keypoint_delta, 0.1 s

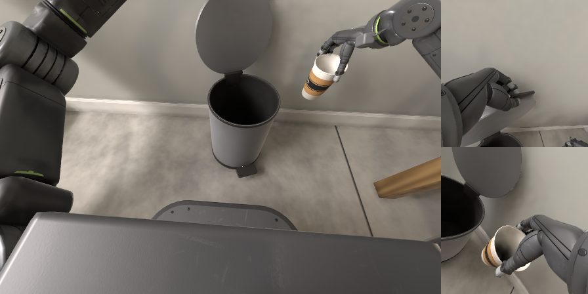R 295 289 423, -2 100 5, -24 -6 97, 74, tips 13 -9 104, 17 79 106, 4 77 106, -10 74 102, -24 90 84. L 21 150 567, 92 40 0, 7 -15 -99, 3, tips 9 -34 103, 18 -48 104, 4 -52 106, -10 -71 102, -23 -72 92. Camera 759, 0 87 50, 100 0 0

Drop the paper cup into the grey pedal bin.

R455481493499501519501500489t499510502i500498500m500492499r500498500l500500500 L500500500499502505500500496t500490496i500504499m500502499r500500500l500499500
